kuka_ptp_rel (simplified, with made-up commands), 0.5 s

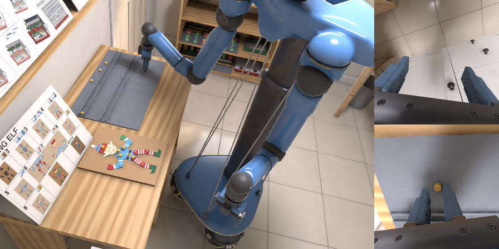R joints 70 9 108 0 -114 -32, 219 -592 43, 1 -4 -100, 61 79 -3, 25. L joints 15 -1 117 0 -114 0, 407 303 28, 3 1 -100, -26 97 0, 94. Torso joints 654. Base. Camera 964 578 1120, -47 -49 -74, -80 58 13

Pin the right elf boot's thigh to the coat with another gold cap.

R: PTP_REL {A1 0.13, A2 0.48, A3 -3.37, A4 0.41, A5 0.58, A6 0.38}
